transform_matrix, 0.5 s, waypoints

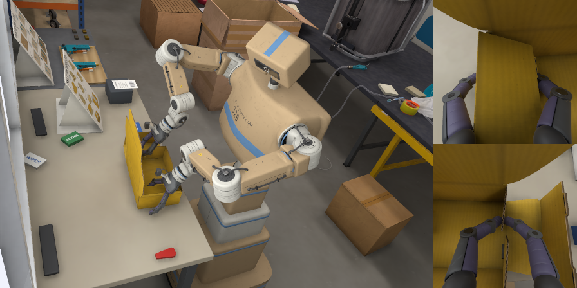R 437 -177 853, 58 -5 -81, -9 -100 0, 1, tips 0 -12 145, 0 5 146. L 469 63 819, 63 -4 -78, -10 -99 -3, 92, tips 0 54 146, 0 -55 147. Base. Camera 862 961 1942, -44 -64 -62, -89 41 21
right matrix: 0.811 -0.093 0.577 0.437 -0.075 -0.996 -0.055 -0.177 0.580 0.001 -0.815 0.853; gripper: 0.001; thumb: 0.000 -0.012 0.145; index: 0.000 0.005 0.146
left matrix: 0.772 -0.099 0.628 0.469 -0.096 -0.995 -0.039 0.063 0.629 -0.031 -0.777 0.819; gripper: 0.092; thumb: 0.000 0.054 0.146; index: 0.000 -0.055 0.147
base: 0.000 0.000 0.000

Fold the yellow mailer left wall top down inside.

right matrix: 0.846 -0.091 0.526 0.408 -0.103 -0.995 -0.006 -0.200 0.523 -0.049 -0.851 0.923; gripper: 0.034; thumb: 0.000 -0.030 0.146; index: 0.000 0.028 0.147
left matrix: 0.778 -0.100 0.620 0.469 -0.101 -0.994 -0.033 0.064 0.619 -0.037 -0.784 0.809; gripper: 0.093; thumb: 0.000 0.055 0.146; index: 0.000 -0.054 0.147
